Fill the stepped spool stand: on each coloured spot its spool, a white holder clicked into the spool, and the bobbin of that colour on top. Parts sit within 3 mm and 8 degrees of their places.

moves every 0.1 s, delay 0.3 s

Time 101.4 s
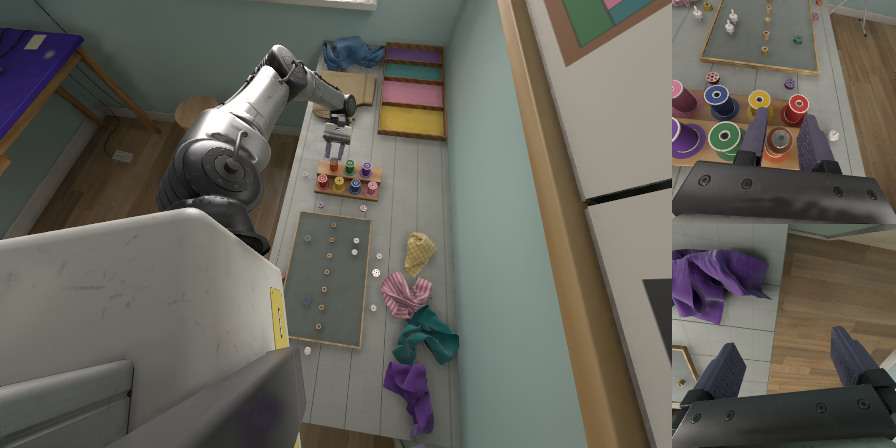C568 R548669166500600500520500402094e513603094 L497670383482551416402499520034e464590380 E579569

L513496453509485507500
L515498451509484507500
L514500452509484507500
L514502452509484507500
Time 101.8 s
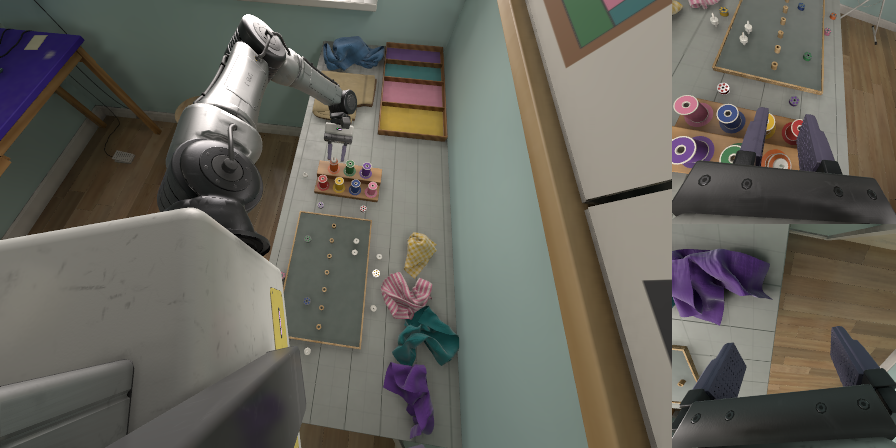C568 R548669166500600500520500402094e513603094 L501664368492559420401490503034e453579382 E579569

L514503452509484507500
L513503452509484507500
L513504452509484507500
L512505453510484507500
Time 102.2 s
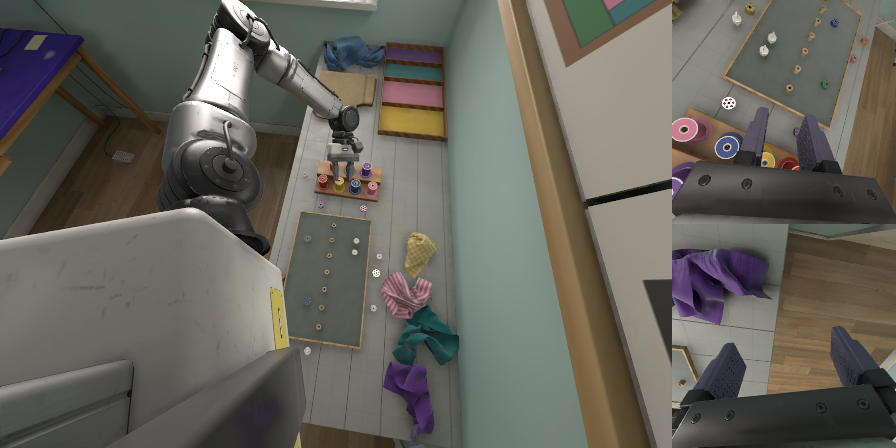C568 R548669166500600500520500402094e513603094 L507664350501568426403482481034e449575383 E579569

L512506455509485506500
L512505458508486506500e517512500
L511505460508486506500e523514499
L511505461508487506500
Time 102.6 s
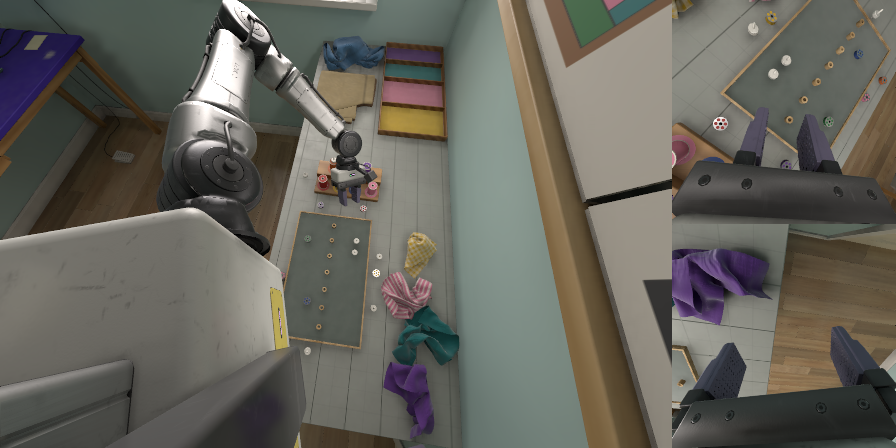C568 R548669166500600500520500402094e513603094 L512666330510578438413477457034e451577382 E579569

L510507460508487507500
L511508457509485507500e529533492
L512508455509484506500
L512509454509483507500
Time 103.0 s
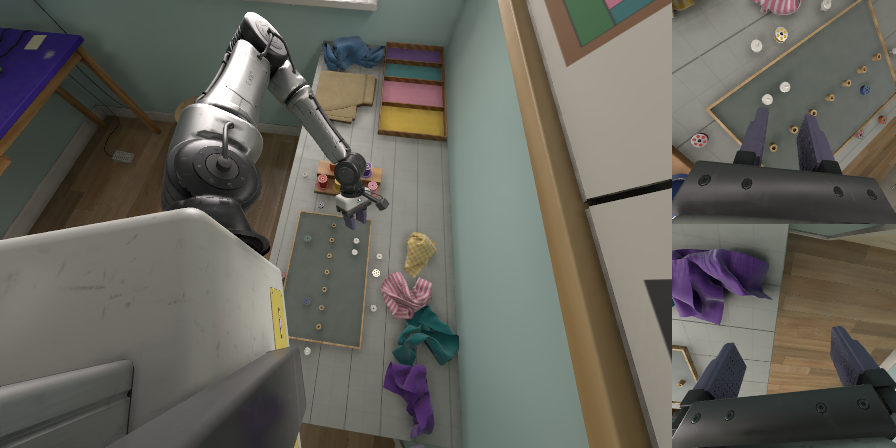C568 R548669166500600500520500402094e513603094 L516668313513585450425476439034e462585382 E579569

L513510454510483507500
L512511455510484507500
L511512454510484507500
L511513455510484507500
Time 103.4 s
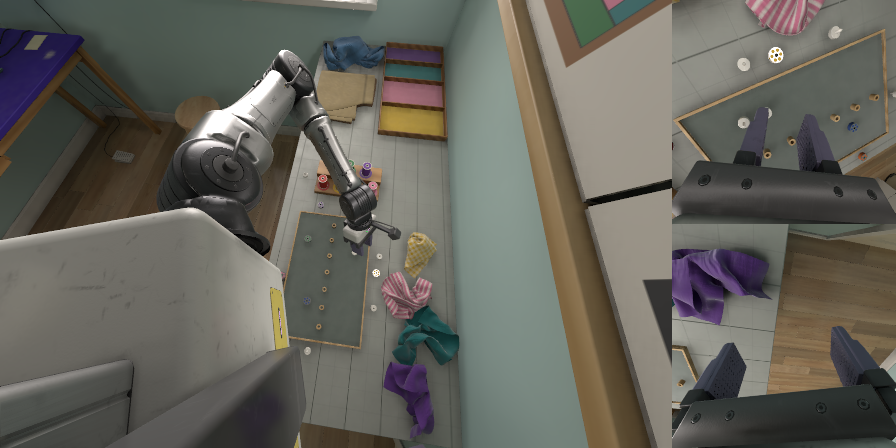C568 R548669166500600500520500402094e513603094 L521672294514593465443478421034e478603374 E579569

L511515455509484507500
L510517457509485507500e536534450
L509520459509485507500e532530449
L508524464509486506500
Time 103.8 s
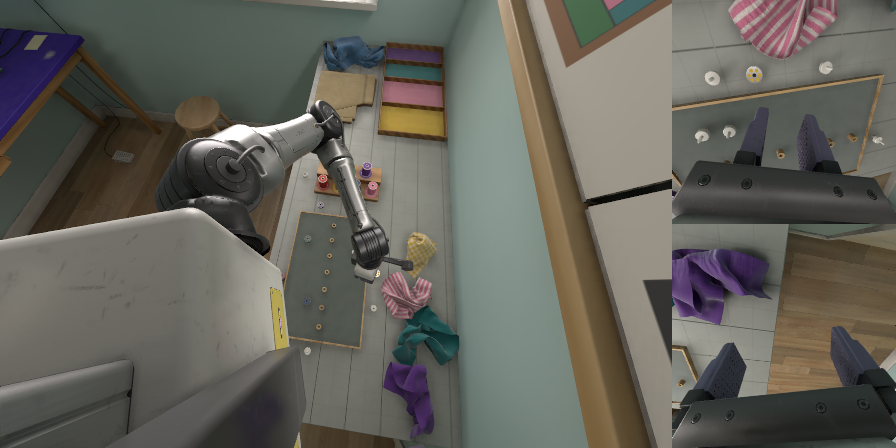C568 R548669166500600500520500402094e513603094 L526678274510598481465486407034e495622356 E579569

L506525472508488506500
L503520484506491504500
L502513494503495502500
L500507500501498501500
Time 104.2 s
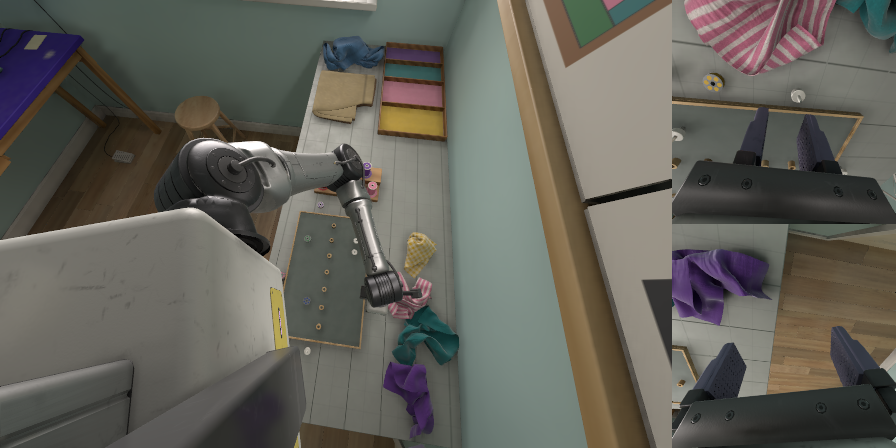C568 R548669166500600500520500402094e513603094 L530687258503600496487496401034e505633336 E579569

hold
hold
L500506499
L500513499
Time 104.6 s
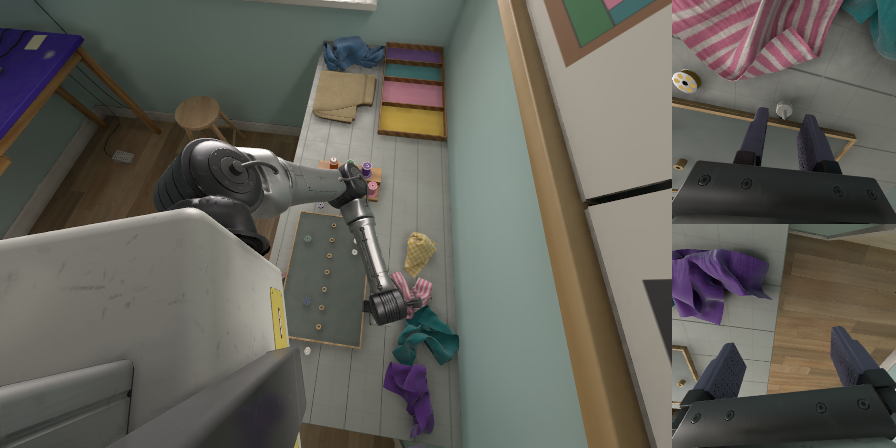C568 R548669166500600500520500402094e513603094 L530692255500600500494500400034e505635332 E579569

L499516499
L500514500500500500477
L500511501
L500508500
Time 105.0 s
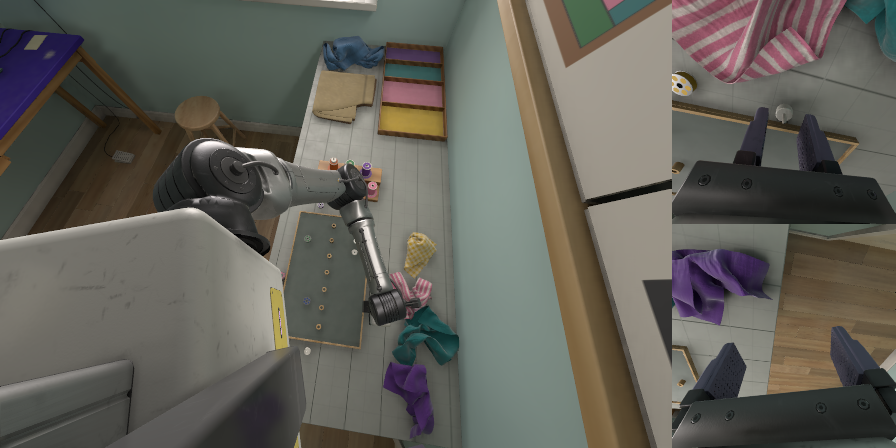C568 R548669166500600500520500402094e513603094 L530695255500600500494500400034e504637331 E579569

hold
L500501500
hold
hold
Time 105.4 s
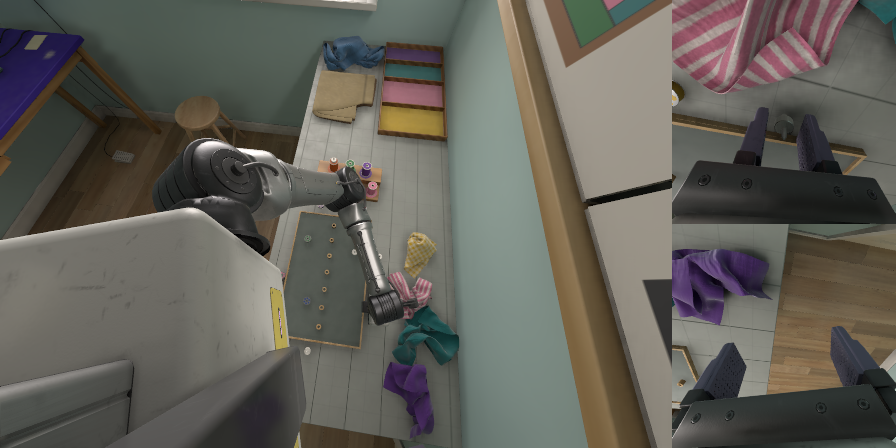C568 R548669166500600500520500402094e513603094 L530700255500600500494500400032e503638330 E579569

hold
hold
L500494500500500500490
L500486501
L499478506
